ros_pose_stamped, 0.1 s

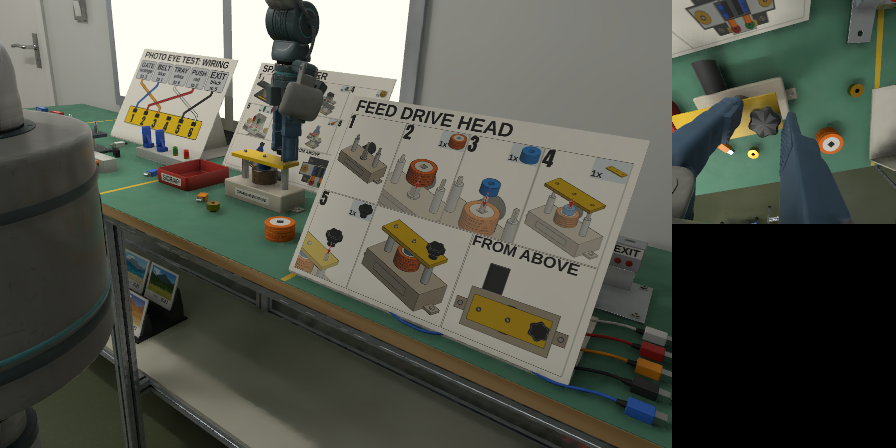R 596 -5 121, 0 0 -100, -50 -87 0, 50. Base. Camera -149 -643 364, 77 53 -37, 59 -81 6
pose: {position: {x: 0.5957, y: -0.0050, z: 0.1214}, orientation: {x: -0.966, y: 0.258, z: -0.001, w: 0.001}}
gripper: {position: 0.0504}
base: {forward: 0.0000, left: 0.0000, turn_left: 0.000}

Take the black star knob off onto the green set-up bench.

pose: {position: {x: 0.5943, y: -0.0073, z: 0.1212}, orientation: {x: -0.960, y: 0.279, z: 0.000, w: 0.001}}
